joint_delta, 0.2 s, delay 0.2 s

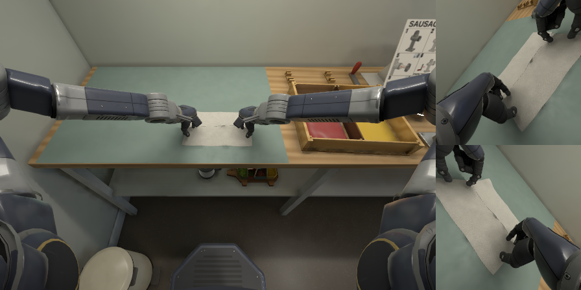R joints 31 98 -122 91 61 -31 61, 557 -104 883, 0 0 -100, 93 37 0, 17, tips 15 24 125, 15 69 125, 6 44 74, -10 41 66, -22 40 59. L joints 30 100 -124 90 62 -29 62, 561 105 885, 0 0 -100, -93 38 0, 17, tips 15 -24 124, 15 -69 126, 6 -44 74, -10 -40 66, -22 -39 60. Torso joints 581. Base. Head 0 55. Camera 107 0 1431, 57 0 -82, 0 -100 0

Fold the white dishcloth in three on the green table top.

R499495499497496500500499t500500500i500500500m500500500r500500500l500500500 L501496499498496500501501t500500500i501500500m500500500r500500500l500500499 B500500500
